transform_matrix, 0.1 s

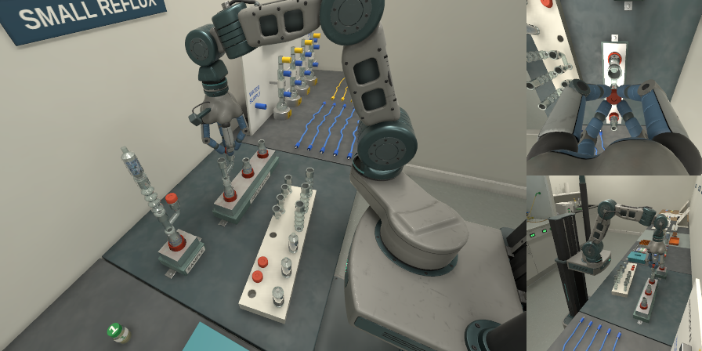R 558 -54 230, 0 0 -100, 72 -69 0, 21, tips 0 -20 156, 20 0 157, 0 19 157, -20 0 157. Base. Camera 193 390 604, 38 -65 -66, -89 -45 -7
matrix: 0.693 0.720 -0.004 0.558 0.720 -0.693 0.002 -0.054 -0.001 -0.004 -1.000 0.230; gripper: 0.021; thumb: 0.000 -0.020 0.156; index: 0.020 0.000 0.157; middle: 0.000 0.019 0.157; ring: -0.020 0.000 0.157
base: 0.000 0.000 0.000

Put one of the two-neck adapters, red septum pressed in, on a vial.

matrix: 0.693 0.721 -0.003 0.557 0.721 -0.693 0.004 -0.055 0.001 -0.004 -1.000 0.225; gripper: 0.005; thumb: 0.000 -0.006 0.149; index: -0.003 0.000 0.145; middle: 0.000 -0.003 0.145; ring: 0.003 0.000 0.145
